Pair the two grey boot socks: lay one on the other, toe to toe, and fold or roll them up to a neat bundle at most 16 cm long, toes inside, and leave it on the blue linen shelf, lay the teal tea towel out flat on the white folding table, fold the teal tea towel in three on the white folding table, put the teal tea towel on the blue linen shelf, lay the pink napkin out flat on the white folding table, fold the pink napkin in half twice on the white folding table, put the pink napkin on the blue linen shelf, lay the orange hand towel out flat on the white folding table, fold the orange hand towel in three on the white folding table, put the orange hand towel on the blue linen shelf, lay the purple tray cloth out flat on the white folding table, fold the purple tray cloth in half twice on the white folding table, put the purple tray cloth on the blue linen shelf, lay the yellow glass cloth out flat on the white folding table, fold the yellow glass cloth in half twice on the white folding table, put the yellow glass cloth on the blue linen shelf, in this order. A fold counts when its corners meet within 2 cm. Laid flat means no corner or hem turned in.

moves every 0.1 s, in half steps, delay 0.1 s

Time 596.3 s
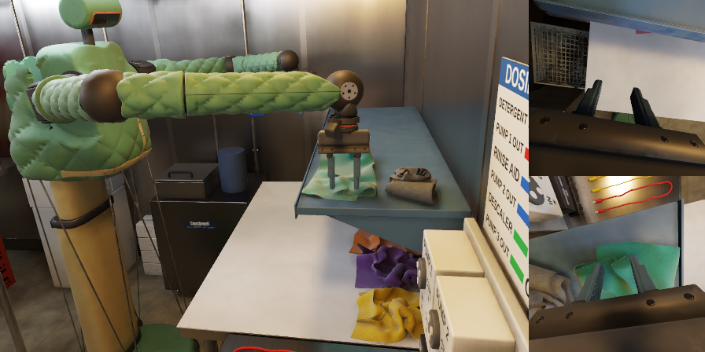C520 R537591479497599487402500522043e410527480 L534591697523597493471500404046e450549807

hold
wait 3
R497502497
R497504497
R496504499
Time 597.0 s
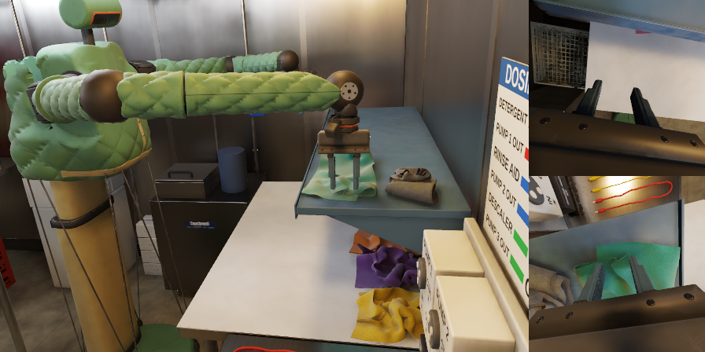C520 R538591479497599487402500522040e410527480 L534591697523597493471500404046e450549807

R496502499
R495502496
R495502496
R496504499
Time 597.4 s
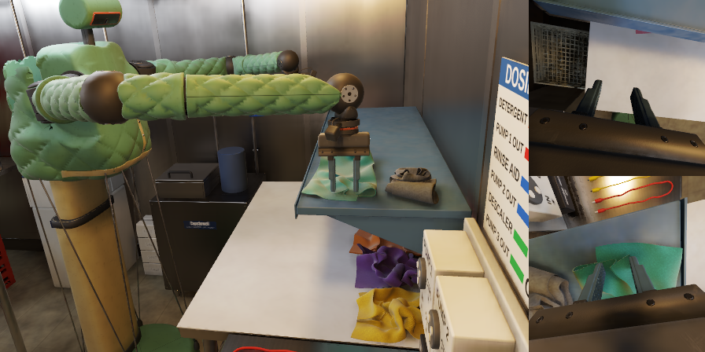C520 R538592479497599487402500522040e410528480 L534591697523597493471500404046e450549807

R496504499500500500493
R497504497
R497502497
R496502499
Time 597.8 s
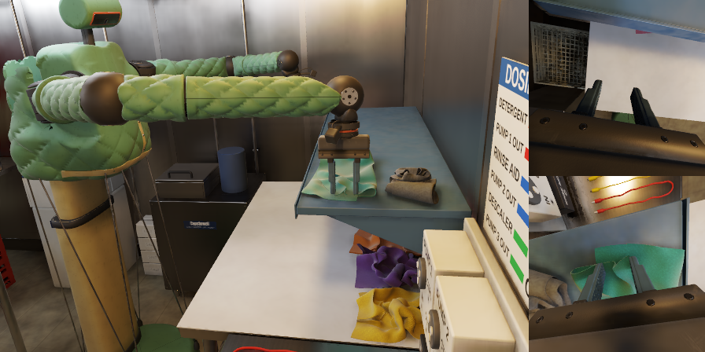C520 R537593478497599487402500522038e410528480 L534591697523597493471500404046e450549807

R494504498
hold
R497502497500500500496
hold
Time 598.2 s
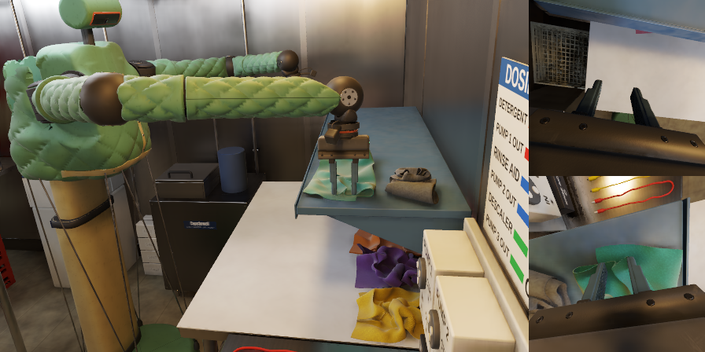C520 R537594478497599487402500522033e410528480 L534591697523597493471500404046e450549807

hold
hold
R496504499500500500494
hold
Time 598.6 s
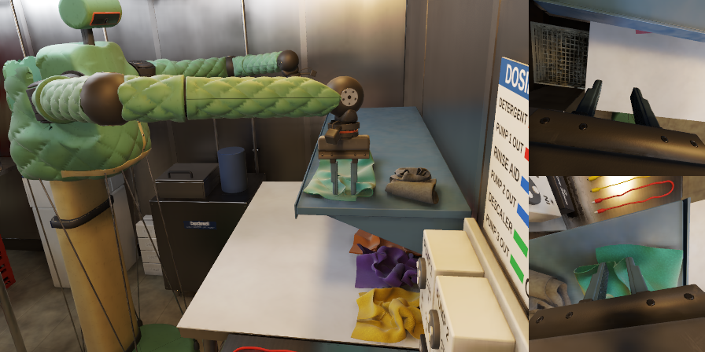C520 R537594478497599487402500522024e411528480 L534591697523597493471500404046e451549807

hold
R497502497
R497502497500500500495
hold
hold
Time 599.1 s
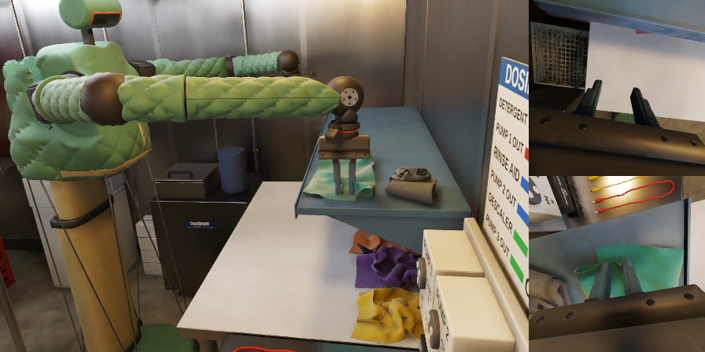C520 R538594478498599487402500522019e411528480 L534591697523597493471500404046e451549807

hold
R494502498500500500494
hold
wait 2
R496504499500500500496
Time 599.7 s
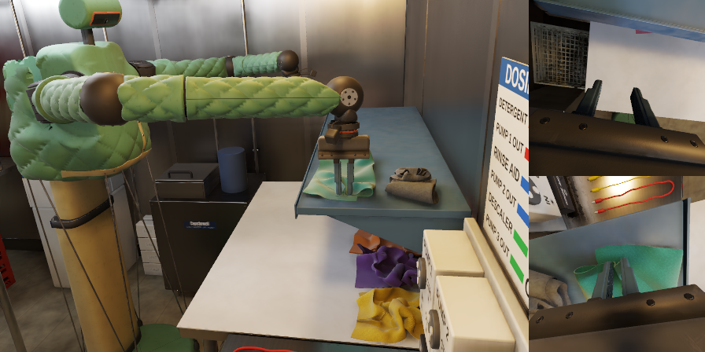C520 R537594478498599487402500522014e410528480 L534591697523597493471500404046e450549807

hold
R497502497
hold
R496502499500500500497
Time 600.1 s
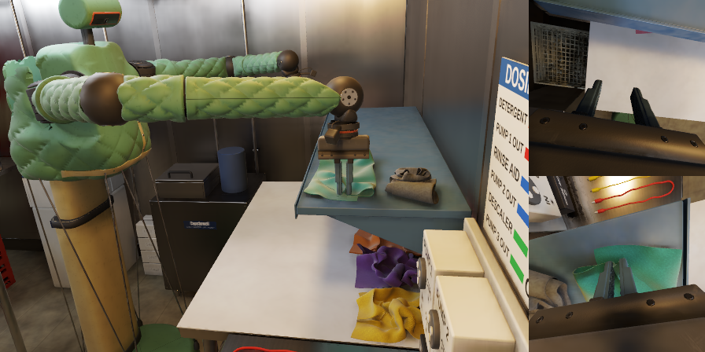C520 R537594478498599487402500522010e410528480 L534591697523597493471500404046e451549807

hold
R497502497
hold
R496504499500500500495
hold
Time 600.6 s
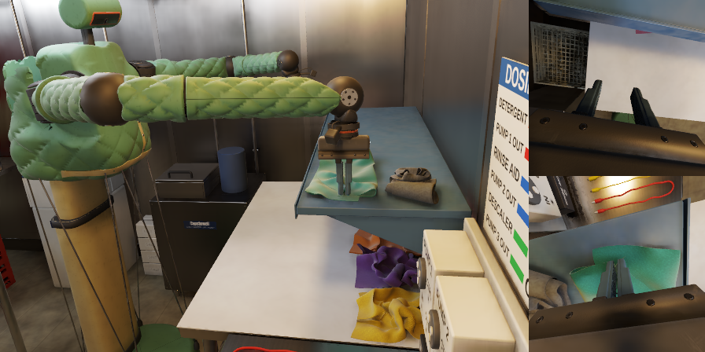C520 R537594478497599487402500522002e410528480 L534591697523597493471500404046e451549807

R497502497
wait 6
R496504499
hold
hold
R496496499
R496492499
R493484499
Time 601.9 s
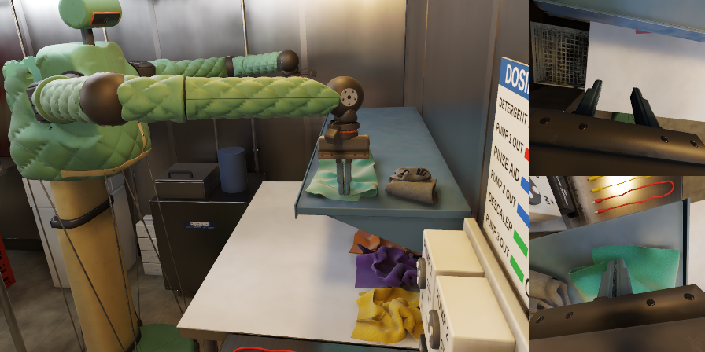C520 R537593478497599487402500522002e410528480 L534591697523597493471500404046e451549807

R492474501
R490474502502500501500
R489478501500500503500
R484484500500502506500
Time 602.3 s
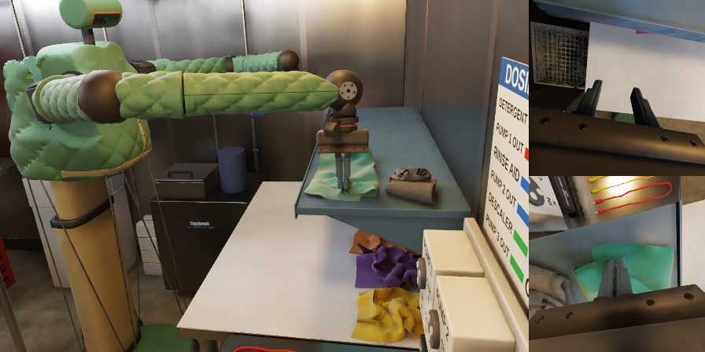C520 R537590479497599487402500522002e409527479 L534591697523597493471500404046e450549807

R482488500502506507500
R475490502502508510500
R469490502504508514500
R468492504505510515500
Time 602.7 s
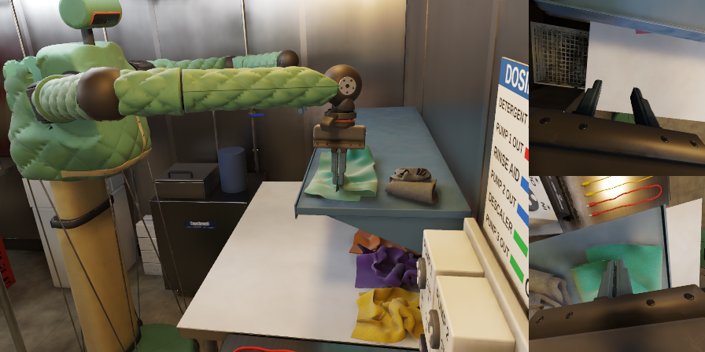C520 R533587479492599488403495525002e409526479 L534591697523597493471500404046e450549807

R471496504504510514500
R471500504502508513500
R471502504504508511500
R471504504504508511500
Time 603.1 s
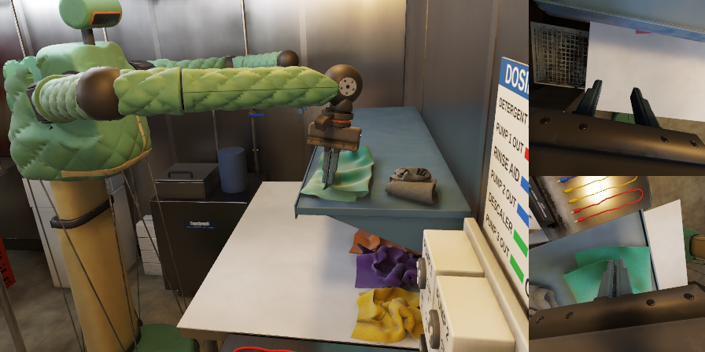C520 R527587480481598492406484531002e409525479 L534591697523597493471500404046e450549807

R472506505504508511500
R473508504503506508500
R477506502502506507500
R482504500503504505500
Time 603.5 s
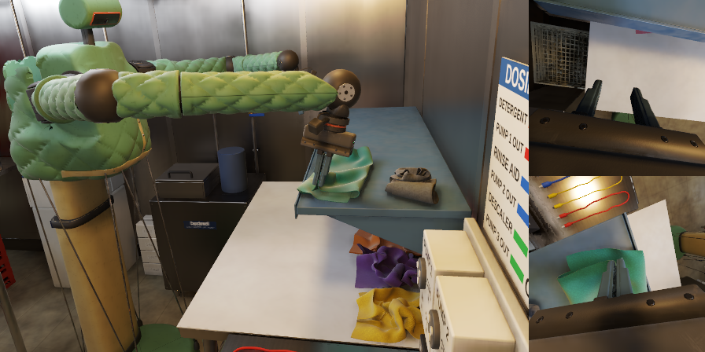C520 R522589482474596495409477535002e408527478 L534591697523597493471500404046e450549807

R486502501502502504500
R490500499
hold
hold
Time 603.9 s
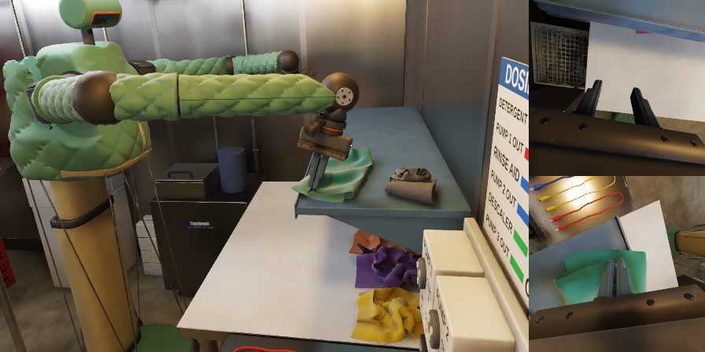C520 R520590482471596497411474537002e407527478 L534591697523597493471500404046e450549807

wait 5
R496498499500500497500
R496500499500500494500
R498500499498500493500
R501500498498500490500
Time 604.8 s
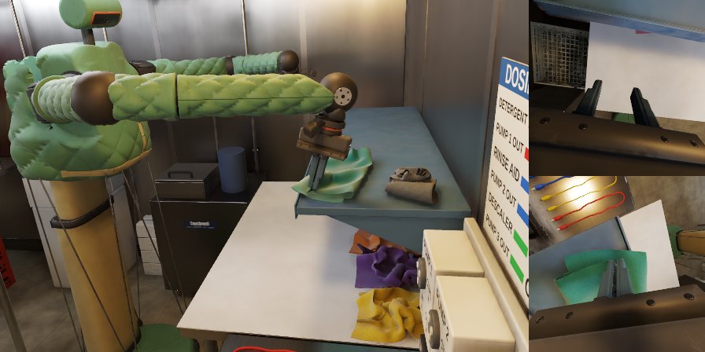C520 R520590482473596496410476537002e406527477 L534591697523597493471500404046e450549807

R501502498495498488500
R498504499495498485500
R498504499496498486500
R498502499496498489500
